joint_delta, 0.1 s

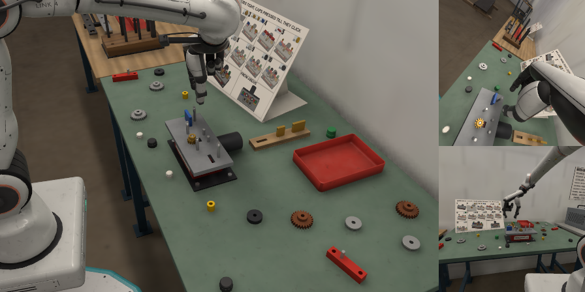R joints -14 8 100 16 82 -115, 509 249 175, -1 0 -100, -3 100 0, 27, tips 21 33 177, 22 101 178, 9 61 105, -14 57 94, -30 56 85. Torso joints 392. Base. Camera 358 -676 755, 17 75 -64, 98 -22 0

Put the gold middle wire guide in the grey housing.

R507503499520444578494t500505500i499496500m500500500r500500500l500500500 B500500500
